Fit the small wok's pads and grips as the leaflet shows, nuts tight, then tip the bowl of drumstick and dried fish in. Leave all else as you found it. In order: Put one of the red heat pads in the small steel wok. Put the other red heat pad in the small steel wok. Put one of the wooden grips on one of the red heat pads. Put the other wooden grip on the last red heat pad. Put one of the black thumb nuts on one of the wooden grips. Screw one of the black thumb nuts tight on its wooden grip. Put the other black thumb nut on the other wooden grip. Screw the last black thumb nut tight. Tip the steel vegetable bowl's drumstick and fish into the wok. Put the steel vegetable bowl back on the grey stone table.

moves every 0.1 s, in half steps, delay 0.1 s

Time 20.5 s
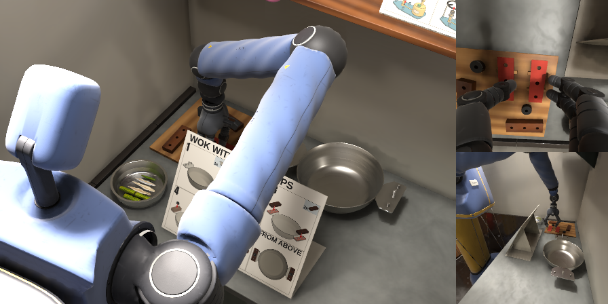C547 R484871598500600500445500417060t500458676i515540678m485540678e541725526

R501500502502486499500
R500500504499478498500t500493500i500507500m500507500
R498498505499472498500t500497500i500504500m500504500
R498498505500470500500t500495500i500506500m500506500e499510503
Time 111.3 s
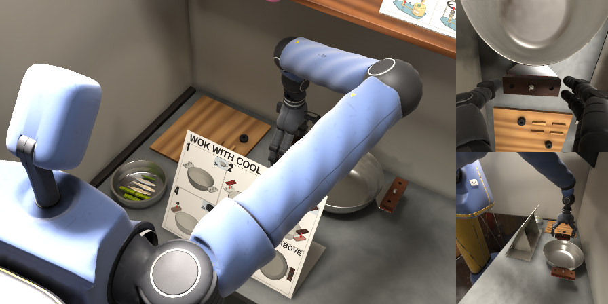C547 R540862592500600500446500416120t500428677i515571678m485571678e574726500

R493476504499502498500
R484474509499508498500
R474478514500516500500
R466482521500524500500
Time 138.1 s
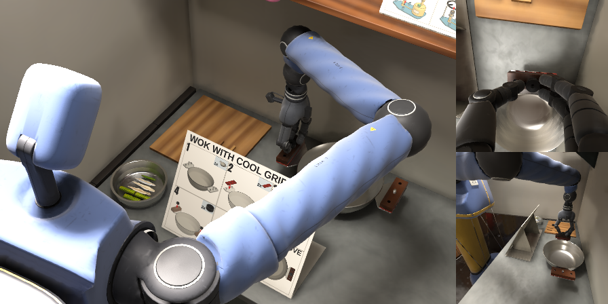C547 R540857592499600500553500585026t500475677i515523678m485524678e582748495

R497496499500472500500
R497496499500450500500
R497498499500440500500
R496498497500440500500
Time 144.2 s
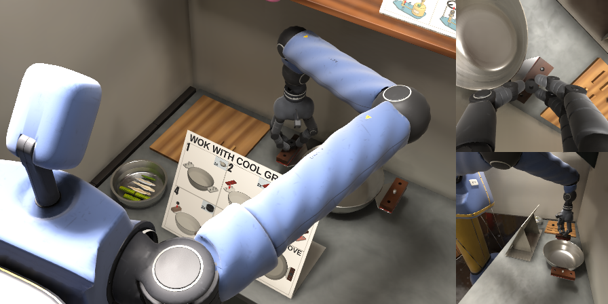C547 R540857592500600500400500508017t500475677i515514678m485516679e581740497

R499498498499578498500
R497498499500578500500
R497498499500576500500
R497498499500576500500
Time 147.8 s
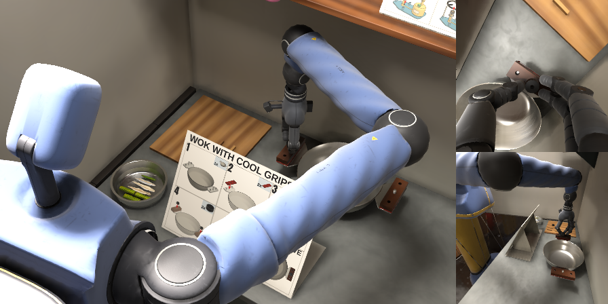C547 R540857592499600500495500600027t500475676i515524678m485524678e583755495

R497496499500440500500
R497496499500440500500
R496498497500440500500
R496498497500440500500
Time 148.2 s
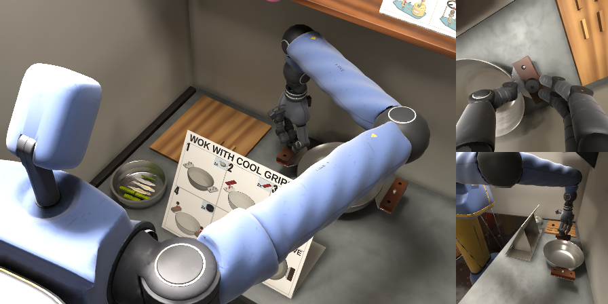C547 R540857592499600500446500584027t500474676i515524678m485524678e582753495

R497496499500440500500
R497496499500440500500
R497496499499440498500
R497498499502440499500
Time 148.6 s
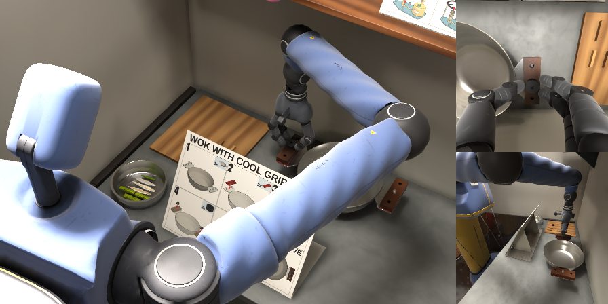C547 R540857592500600499414500550027t500474676i515524678m485524678e582750496

R497498499502440499500
R498496496500440500500
R496496497500440500500
R497496499500442500500
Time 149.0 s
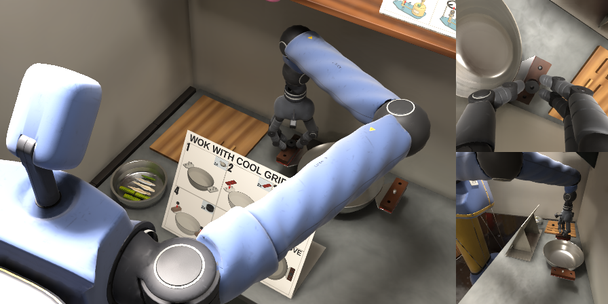C547 R540857592500600499401500512027t500474676i515524678m485524678e582749496

R497496499500440500500
R497498499500440500500
R497498499500440500500
R497496499500440500500t500501500
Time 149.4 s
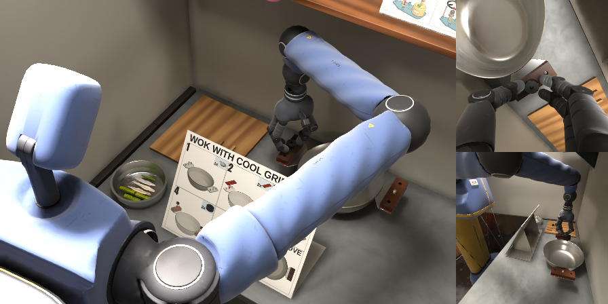C547 R540857592500600499408500461027t500474676i515524678m485524678e581745496

R497496499500440500500
R497496499502440499500
R497496499502440499500
R497498499500446500500
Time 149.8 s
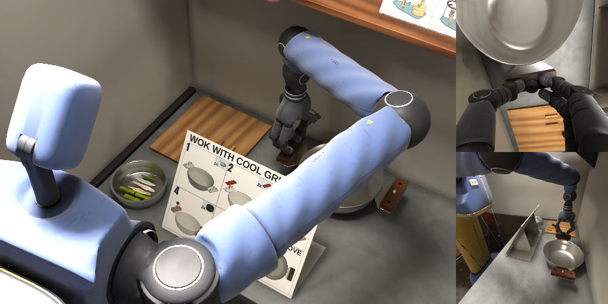C547 R541857592500600500435500424027t500475677i515524678m485524678e581742496

R497498499500468500500
hold
hold
R495496498
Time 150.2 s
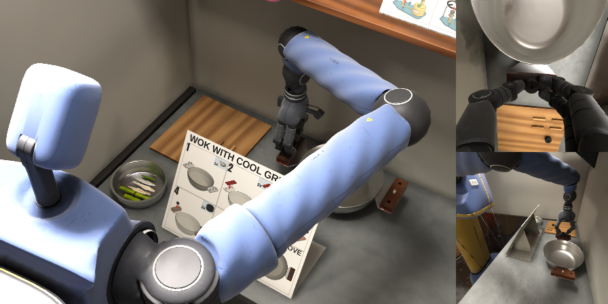C547 R541857592500600500447500415027t500475677i515524678m485524678e581742496

hold
Rt500501500
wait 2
Rt500501500i500495500m500496500
hold
Ri500495500m500496500
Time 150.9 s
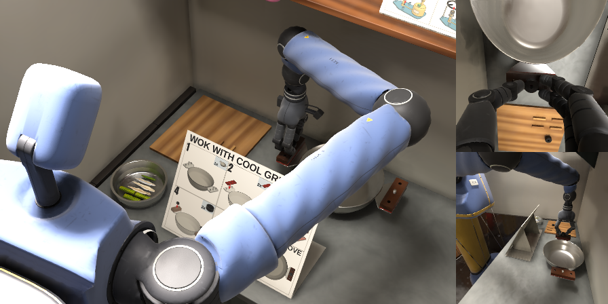C547 R540857592500600500447500416027t500474677i515523678m485524678e581742496

Ri500495500m500496500
Ri500495500m500496500
Ri500495500m500496500
Ri500498500m500496500
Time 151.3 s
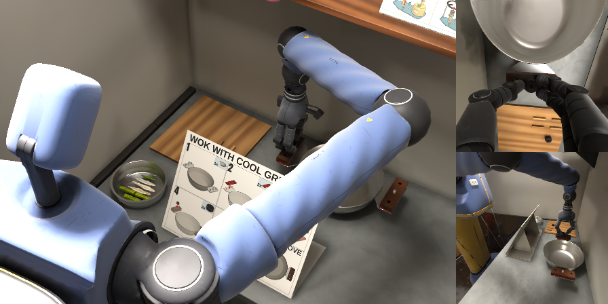C547 R540857592500600500447500416021t500474677i515517678m485518678e581742496

Ri500500499m500495500
Rt500502499i500498499m500499500
Rt500505499i500496499m500498499
Ri500495499
Rt500505499
hold
Rt500505498m500497499
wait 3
R497498499500506500500
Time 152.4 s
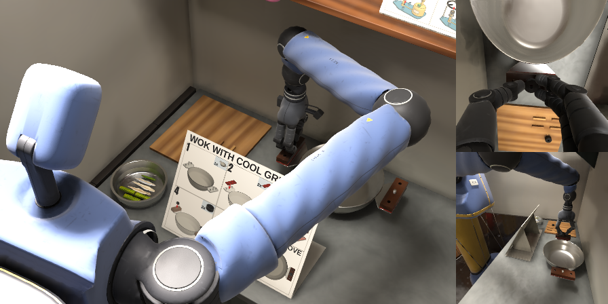C547 R540857592500600500447500416018t500475677i515515678m485516678e581742496

R497498499500532500500t500506498i500495498
R497496499500558500500
R497498499500566500500
R497498499499568498500i500495498m500496498
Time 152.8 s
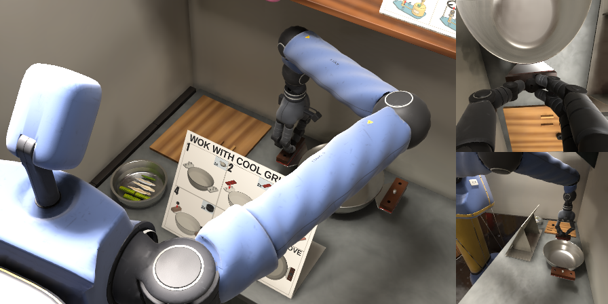C547 R540857592500600500428500430018t500475677i515515678m485516678e581744496

R499496498499568498500
R499498498500568500500t500506498
R499498498500568500500
R499496498500568500500
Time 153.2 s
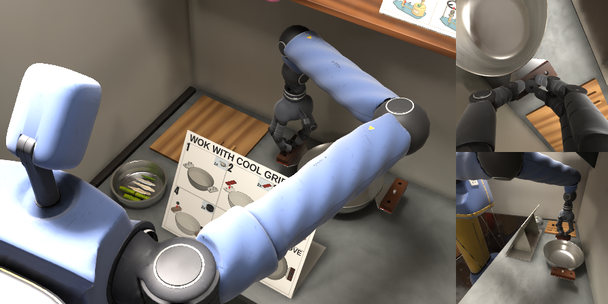C547 R540857592500600500402500482018t500475676i515515678m485516678e582750496

R499498498500568500500
R497498499499568498500
R497496499499568498500
R497498499500560500500
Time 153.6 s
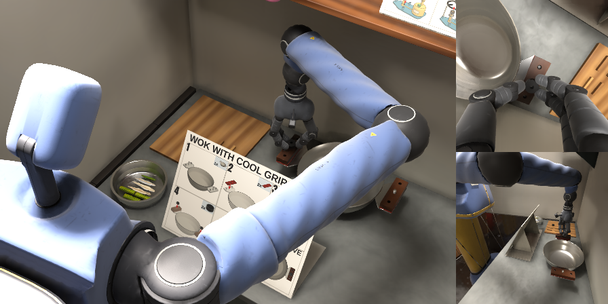C547 R540857592500600499404500527018t500476676i515515678m485517678e582753496

R497498499500536500500
hold
hold
hold
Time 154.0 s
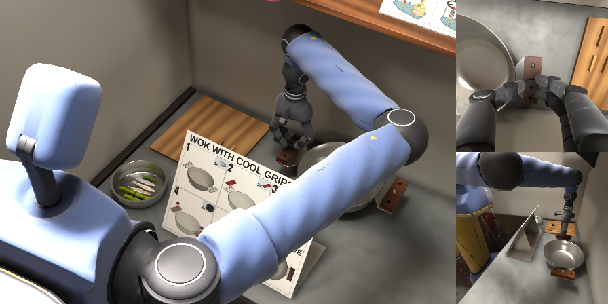C547 R540857593499600499416500554018t500476676i515515678m485516678e582755496

Rt500503499i500497499m500498499
Rt500499500i500501500m500501500
Rt500498500i500502500m500502500
Rt500497500i500503500m500503500
hold
Rt500499500
Rt500502500i500502500m500502500
Rt500503500i500505500m500503500
Rm500503500
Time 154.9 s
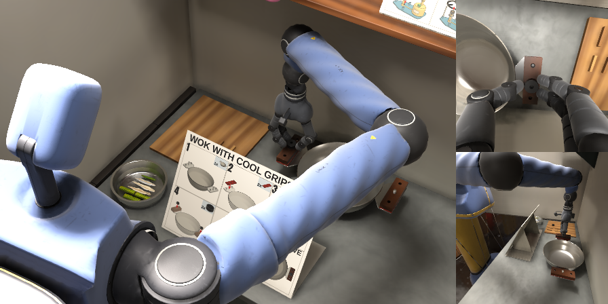C547 R540857593499600499415500553024t500473676i515519678m485520678e582755496

hold
hold
R497496499t500500501i500495500m500496500
Rt500499500
Rt500500499i500495500
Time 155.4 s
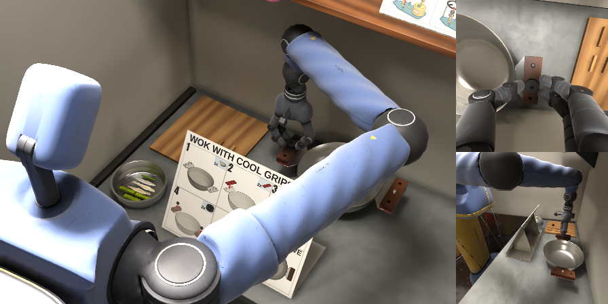C547 R540857593500600499415500553025t500474677i515522678m485522678e582755496

Rt500500499i500495500m500496501
Ri500495500m500496501
Ri500494500m500495500
Ri500500499m500498499
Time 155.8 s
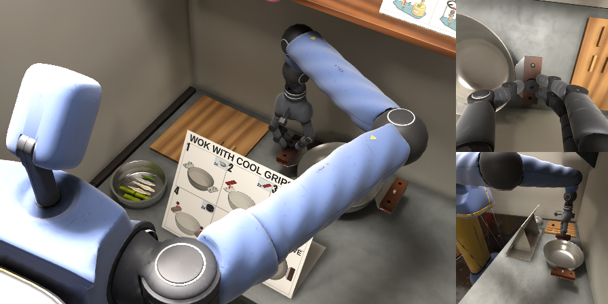C547 R540857593499600499415500553021t500474676i515516679m485517679e582755496

Rt500502500i500497499m500497499
Rt500506499i500495498m500495498
Rt500505498i500495498m500496498
Rt500504499i500496499m500496499
Rt500503499
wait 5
R499496498500504500500
R497496499500514500500
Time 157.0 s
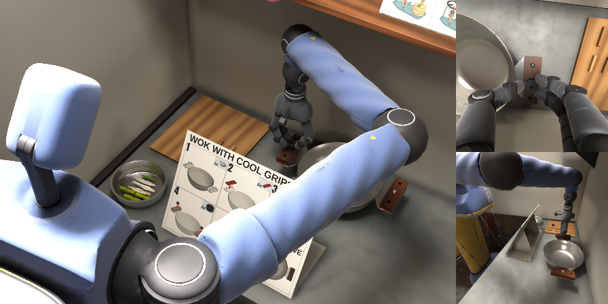C547 R540857593499600499416500554019t500475676i515516678m485516678e582755495

R497498499499524498500
R497498499499530498500t500504499i500496498
R497496499502532499500
R496496497502530499500
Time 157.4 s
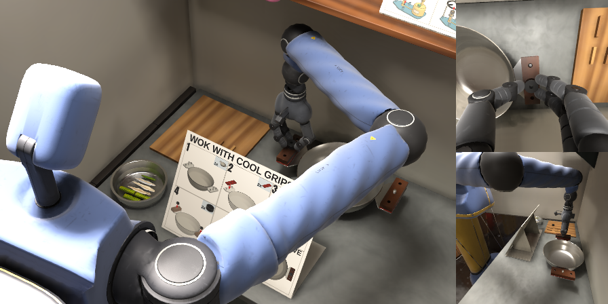C547 R540857593500600499427500569018t500475676i515515678m485516678e582757495

R496496497500530500500
R497498499500530500500
R497498499500530500500
R497496499500530500500t500503499i500497499
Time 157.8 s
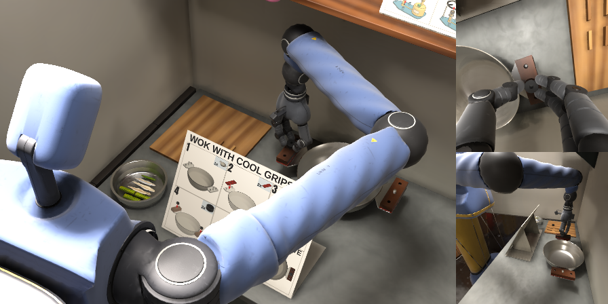C547 R540857593500600500443500582018t500475676i515515678m485516678e582757495

R497496499500530500500
R496496497500530500500
R496496497499530498500
R497496499499530498500
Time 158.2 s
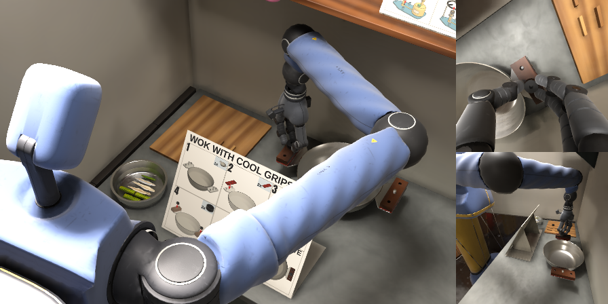C547 R540857593499600500466500594019t500474676i515515678m485516678e582757496

R497496499500530500500
R497496499500530500500
R497498499500530500500
R496496497500530500500
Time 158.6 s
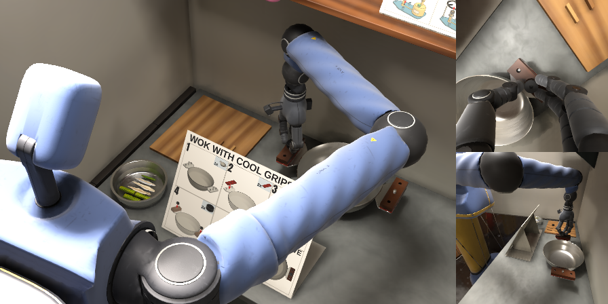C547 R540857593500600499486500599019t500474676i515515678m485516678e582757496

R496496497500526500500
R497498499500516500500
hold
hold
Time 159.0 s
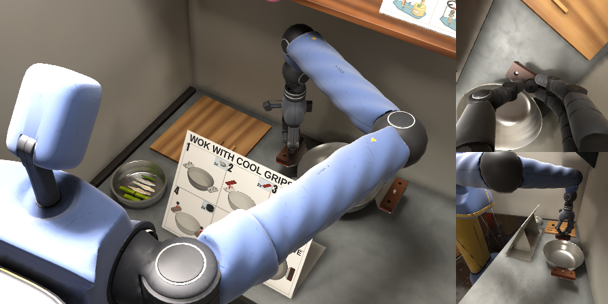C547 R540857593500600500504501600019t500474676i515515678m485516678e582757496

R497496499500504500500
R497496499500520500500
R497496499500538500500
R496496497500544500500
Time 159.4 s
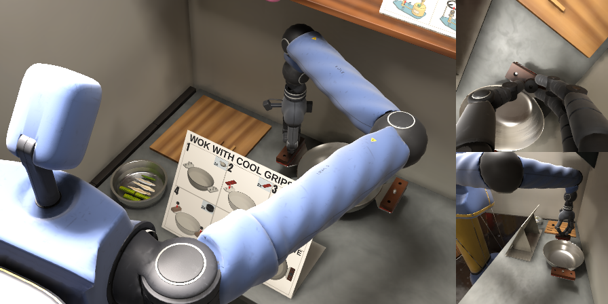C547 R540857593499600500515501599019t500474676i515515678m485516678e582757495

R496496497501546497500
R497496499501546497500
R497496499500540500500t500505498m500496498
R497496499500524500500
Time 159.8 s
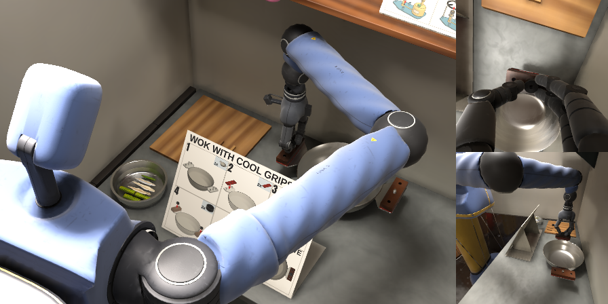C547 R540857593500600500544500590019t500474676i515515678m485516678e582757496

Rt500504499
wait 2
Rt500503499i500498499m500498499
Rt500501500i500499500m500499500
Rt500499500i500501500m500501500
R497498499t500498500i500503500m500502500
Rt500497500i500503500m500503500
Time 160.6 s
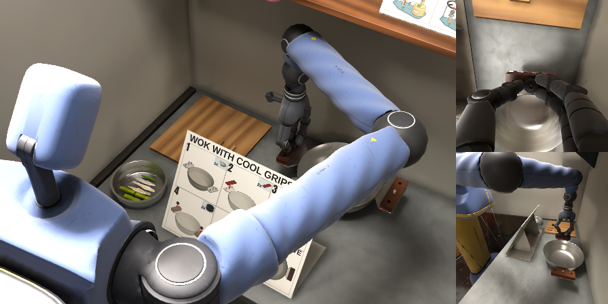C547 R540857593500600500554500584021t500473677i515516678m485517678e582757496

hold
Rt500499500i500502500m500503500
Rt500502500i500506500m500506500
Rt500504500m500505500
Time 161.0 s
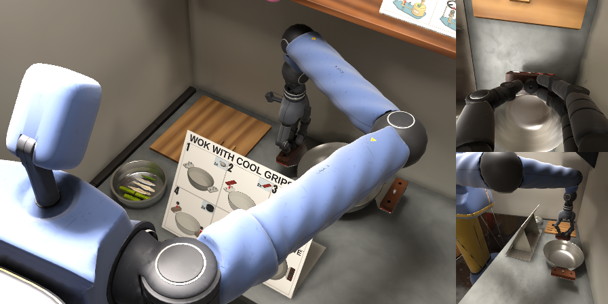C547 R540857593500600500554500584026t500471677i515519678m485520678e582757496

Rt500503500
hold
hold
R497496499500494500500
R497496499500472500500t500502500
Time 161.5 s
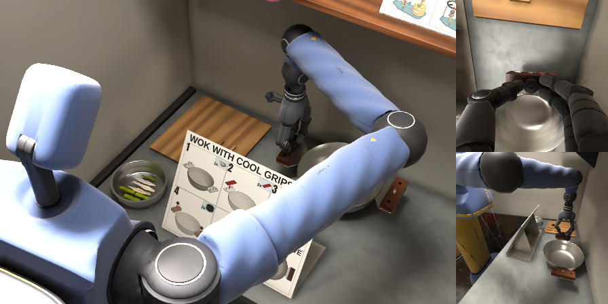C547 R540857593500600500553500585028t500473677i515524678m485524678e582757496

R497496499500450500500
R497496499500442500500
R499496498500440500500
R499498498500440500500
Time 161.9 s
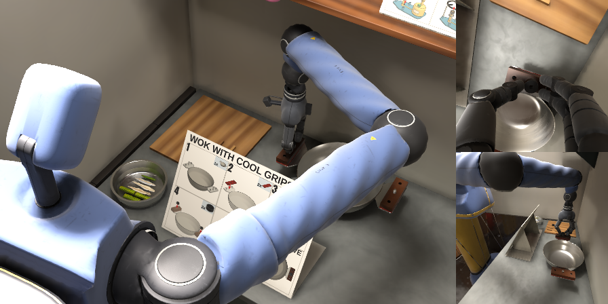C547 R540857593500600500519500598027t500474677i515524678m485524678e582755496

R499498498500440500500
R497496499500440500500
R497496499500440500500
R497498499500440500500t500501499
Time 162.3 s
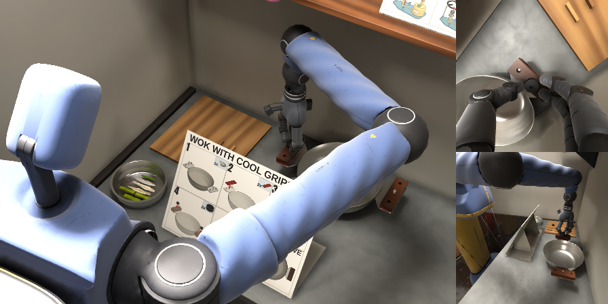C547 R540857592500600500472500596027t500474677i515524678m485524678e582753496

R497498499500440500500
R496496500500440500500
R496496500500440500500
R497496499500440500500
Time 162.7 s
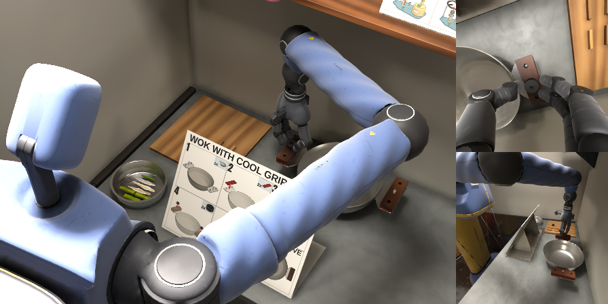C547 R540858593500600500437500577027t500474676i515524678m485524678e582752496

R497496499500440500500
R497496499501440502500
R497498499501440502500
R497498499500440500500
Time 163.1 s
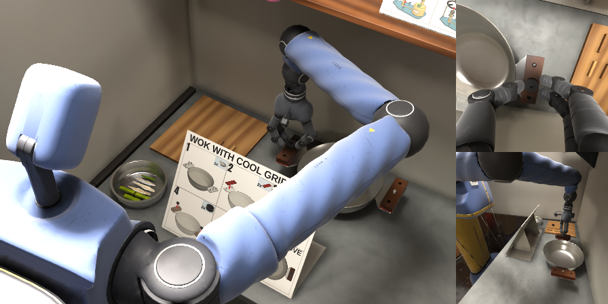C547 R540857593499600500406499535027t500475676i515524678m485524678e582749496

R497496499500440500500
R497496499500440500500t500500501
R497496499502440499500
R497498499502440499500
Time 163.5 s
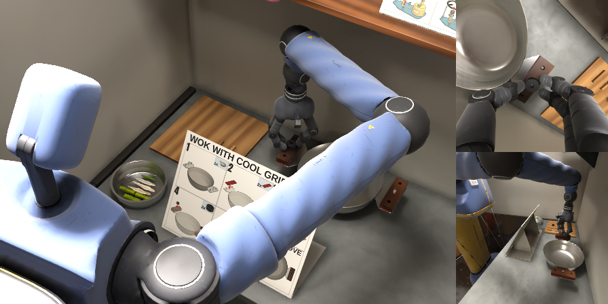C547 R540857593499600499401499489027t500475677i515524678m485524678e581746496

R499496498500440500500
R499496498500440500500
R497496499500440500500
R496496500500440500500
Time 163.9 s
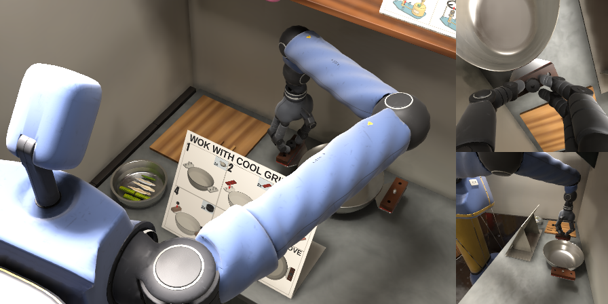C547 R541857593500600500413499451027t500475677i515524678m485524678e581744496

R497496499500440500500
R496498497500446500500
R496498497500470500500
R497496499500492500500
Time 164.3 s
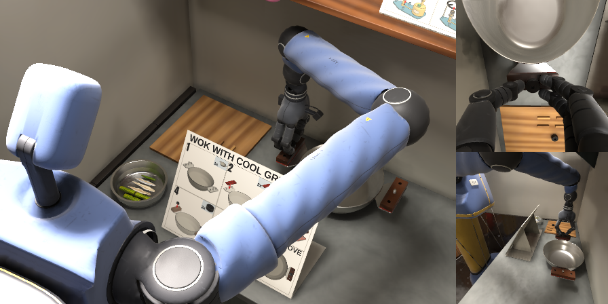C547 R540857593500600499445499416027t500475677i515524678m485524678e580741497

R497496499
hold
hold
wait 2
Rt500506500i500495500m500494500
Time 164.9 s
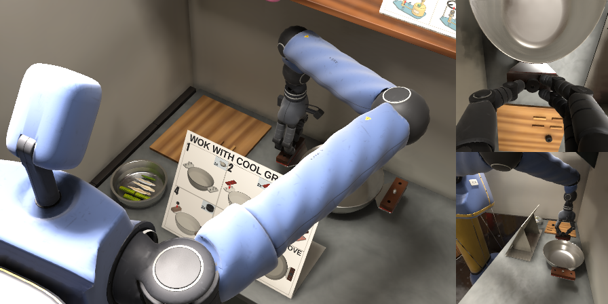C547 R540857593499600499446499416027t500475677i515524678m485524678e580741497

hold
Rt500503500i500495500m500494500
Rt500500499i500494500m500494500
Rt500503499i500499500m500499500
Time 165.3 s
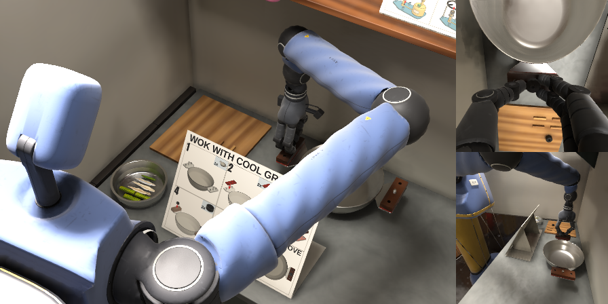C547 R540857593499600499446499416020t500477678i515520679m485519679e580741497

Rt500506498i500497499m500497499
Rt500510497i500495498m500495498
Ri500495498
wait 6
R497498499500506500500
R497498499500536500500
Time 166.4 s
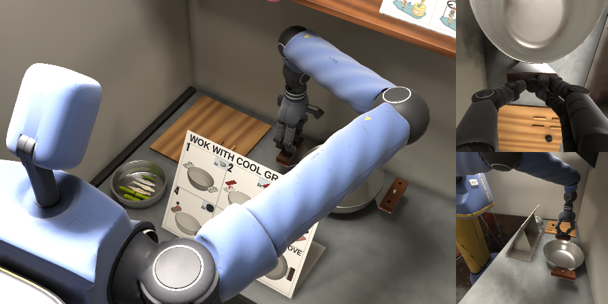C547 R540857593499600499445499416018t500478677i515519678m485518679e580742497

R497496499500564500500
R496498497500576500500
R496498497499578498500
R497496499499578498500
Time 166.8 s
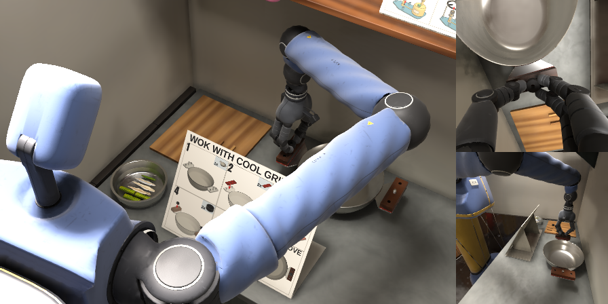C547 R540857593499600499417499444017t500478677i515519678m485517678e581745496

R497498499500578500500
R497498499502578499500
R497496499499578498500
R497498499499578498500
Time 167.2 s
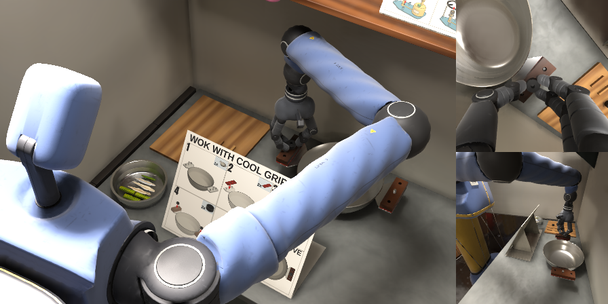C547 R541857592499600500400499508017t500478677i515519678m485517678e582751496

R497498499500578500500
R497496499500578500500
R497498499500578500500
R497496499501578497500
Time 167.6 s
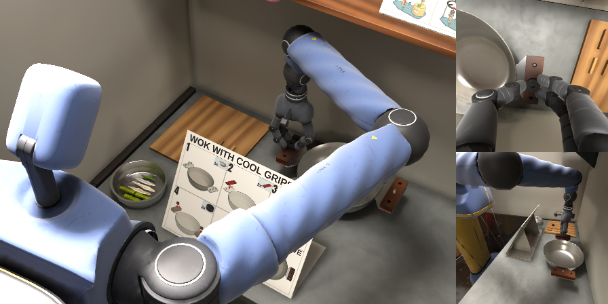C547 R541857592499600500418500557017t500478677i515519678m485517678e583755495

R496496497501578497500
R497498499500578500500
R497496499500578500500
R496496497500578500500
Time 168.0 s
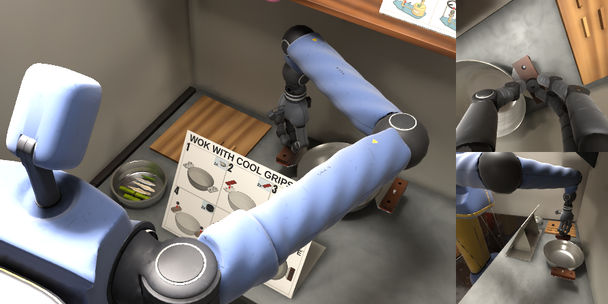C547 R541858592500600500465500594017t500478677i515519678m485517678e583757495

R496498497500576500500
R497498499500576500500
R497496499499578498500
R496496497499572498500
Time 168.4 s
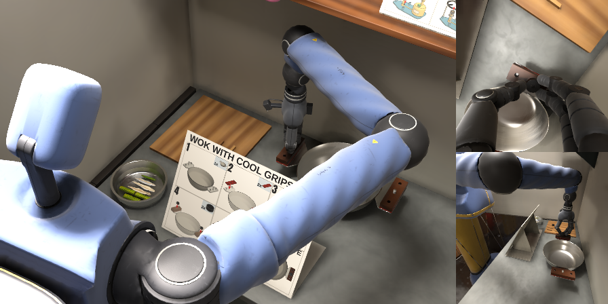C547 R540858592500600500530500595017t500478677i515519678m485517678e582757495

R497496499500542500500
hold
hold
R497496499500500500500t500505498i500496499m500498499
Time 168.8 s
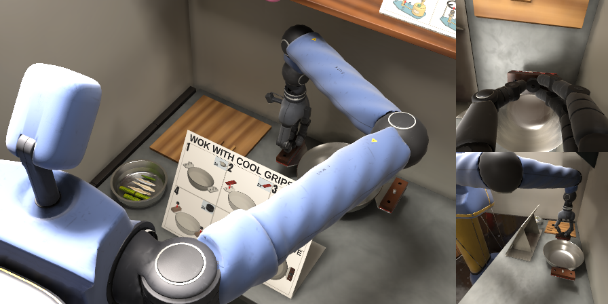C547 R540857592500600500554500584017t500478677i515519678m485517678e583757495

Rt500502500i500499500m500499500
Rt500499500i500501500m500501500
Rt500498500i500502500m500502500
Rt500497500i500504500m500504500
Rt500496500i500505500m500505500
hold
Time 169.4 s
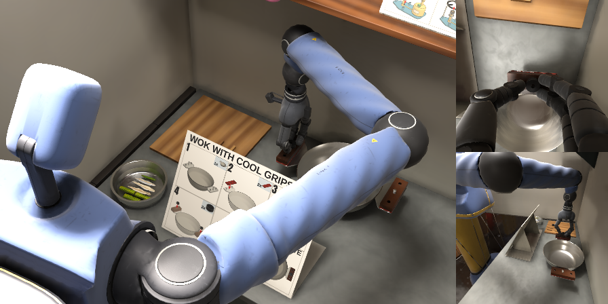C547 R540857592500600500554500584024t500475677i515522679m485520679e583757495

Rt500499500i500501500m500503500
Rt500501499
hold
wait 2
R497498499500494500500
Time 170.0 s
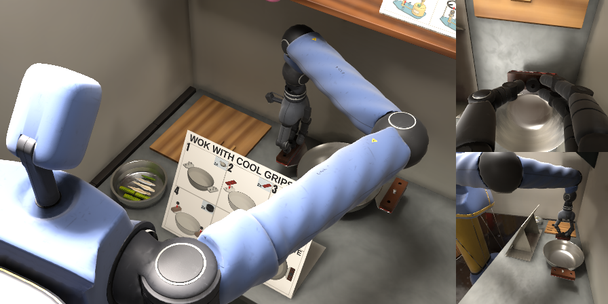C547 R540857592500600500554500584027t500474677i515524679m485524679e583757495

R497498499500472500500
R497496499500450500500
R497496499500440500500
R497496499500440500500
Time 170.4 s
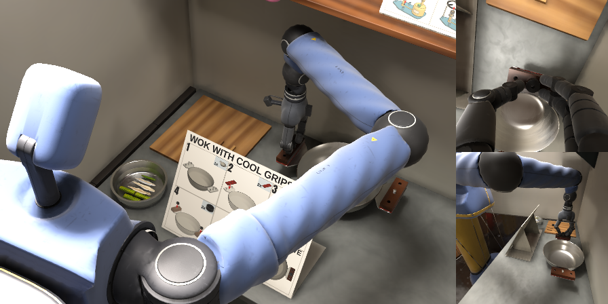C547 R540857592500600499524501597027t500474677i515524679m485524679e582756495

R497496499500440500500
R498496501500440500500
R498498501500440500500
R497498499500440500500
